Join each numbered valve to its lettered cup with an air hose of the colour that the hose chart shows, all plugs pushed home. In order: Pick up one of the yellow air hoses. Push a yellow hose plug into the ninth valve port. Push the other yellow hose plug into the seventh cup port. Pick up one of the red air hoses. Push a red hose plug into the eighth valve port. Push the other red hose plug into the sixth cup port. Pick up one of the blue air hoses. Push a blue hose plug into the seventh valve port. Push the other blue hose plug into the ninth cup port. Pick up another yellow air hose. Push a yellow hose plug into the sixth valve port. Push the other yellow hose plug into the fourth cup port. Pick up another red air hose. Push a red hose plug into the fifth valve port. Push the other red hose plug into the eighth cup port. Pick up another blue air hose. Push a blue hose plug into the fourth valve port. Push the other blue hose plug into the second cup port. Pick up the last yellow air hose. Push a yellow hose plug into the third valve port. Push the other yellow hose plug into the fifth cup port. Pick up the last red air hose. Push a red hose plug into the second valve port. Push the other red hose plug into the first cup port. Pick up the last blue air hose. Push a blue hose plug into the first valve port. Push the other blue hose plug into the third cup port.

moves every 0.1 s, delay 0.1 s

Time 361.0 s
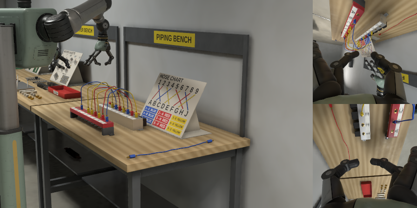C512 R421575892498600499415497447024t500478629i523602629m500520631r477602629e431487819 L366577891569562462549500587029t500524645i523397629m500478646r477398629e245518891

L499495501500502500500
hold
hold
hold
hold
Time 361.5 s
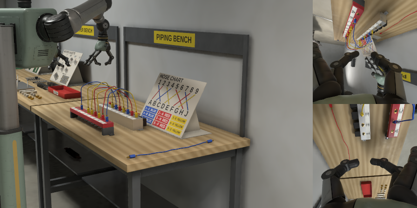C512 R421575892498600499415497447024t500478629i523602629m500520631r477602629e431486819 L365575892568561460551500586029t500524645i523397629m500478646r477398629e246518891

hold
L502500498
L503500497
hold
hold
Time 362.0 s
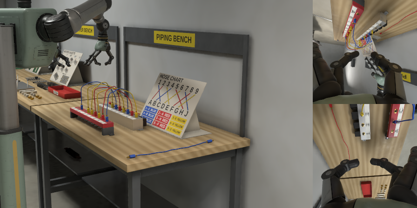C512 R421575892498600499415497447024t500478629i523602629m500520631r477602629e431486819 L366576892568561460551500586029t500524645i523397629m500478646r477398629e246518892

hold
B501503499
B505509497
B511518493
L499500502 B517528490
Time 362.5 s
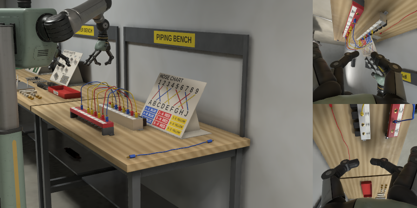C512 R421575893497600500415498447024t500478629i523602629m500520631r477602629e430487822 L366575893568562460552500586029t500524645i523397629m500478646r477398629e246518897

B521537487
B525543485
B529549483
B531552482
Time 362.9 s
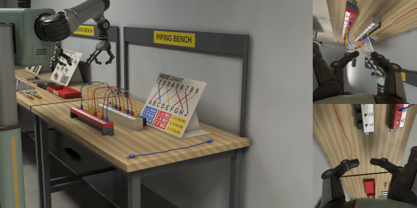C512 R420575907497600499413497450024t500478629i523602629m500520631r477602629e426487834 L365576909566562457555500584029t500524645i523397629m500478646r477398629e245518914

B533555480
B533556479
B533555480
B531552482
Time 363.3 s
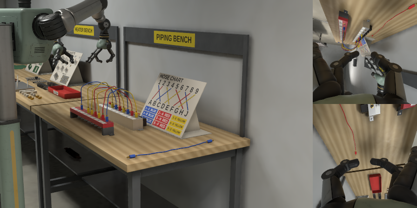C512 R419575928498600499410498456024t500478629i523602629m500520631r477602629e422487854 L364576933563561453559500580029t500524645i523397629m500478646r477398629e245518945

B529548483
B526544484
B521537487
B517529490
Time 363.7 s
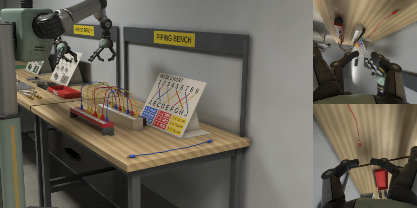C512 R420575948498600499408497460024t500478629i523602629m500520631r477602629e419486873 L365576956561561450564500577029t500524645i523397629m500478646r477398629e247518973

B512521492
B507512495
hold
hold
